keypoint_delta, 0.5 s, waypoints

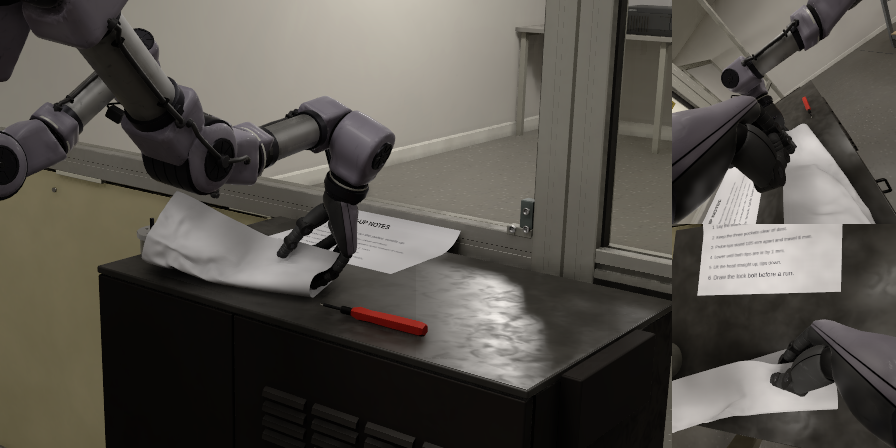R -64 472 1631, -81 59 0, 52 72 45, 12, tips 20 39 125, 21 52 123, 5 80 125, -14 78 122, -35 79 110. L -178 375 1656, 27 95 -14, -83 31 46, 0, tips 21 -44 80, 20 -47 125, 5 -43 74, -11 -40 66, -27 -38 60. Base. Camera 515, 0 25 97, 100 -1 0

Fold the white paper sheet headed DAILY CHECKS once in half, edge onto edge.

R499502499506507506494489496t502507498i499494497m500500500r499502500l500502500 L500567481553477470549467473t501499500i500500500m500500500r500500500l500500500 B500500500
